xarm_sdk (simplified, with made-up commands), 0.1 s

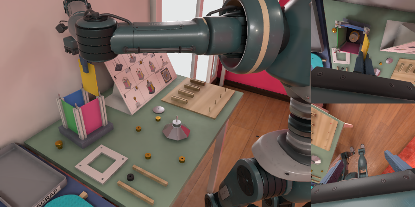R 357 -215 383, 0 0 -100, 0 -100 0, 110. L 342 619 247, 0 0 -100, 68 -74 0, 2. Base. Camera -458 493 614, 82 -12 -55, -15 -99 0
right.set_servo_cartesian([357.1, -214.6, 383.1, -180.0, 0.0, 0.0])
right.set_gripper_position(850)
left.set_servo_cartesian([342.3, 619.0, 247.4, 179.9, 0.0, 42.5])
left.set_gripper_position(17)
base.move(0.0, 0.0, 0.0)

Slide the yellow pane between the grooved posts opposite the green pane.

left.set_servo_cartesian([343.3, 618.8, 244.0, 179.9, 0.0, 42.5])
left.set_gripper_position(1)
base.move(0.0, 0.1, 0.0)
